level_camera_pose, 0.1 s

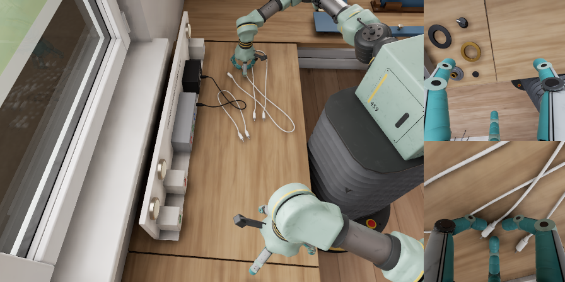R 108 973 960, 0 100 0, -87 0 -49, 30, tips 0 -23 133, 20 11 132, -20 11 133. L 120 699 136, 0 100 0, -29 0 96, 142, tips 0 82 147, 71 -41 147, -71 -41 147. Base. Camera 1690, -4 86 51, 100 4 0
R527743490500600500413500451030t500500500i500500500m500500500 L530675284500600500471500596142t500500500i500500500m500500500 B500500500

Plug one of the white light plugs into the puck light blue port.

R527744490500600500413500451030i499501500m500500501
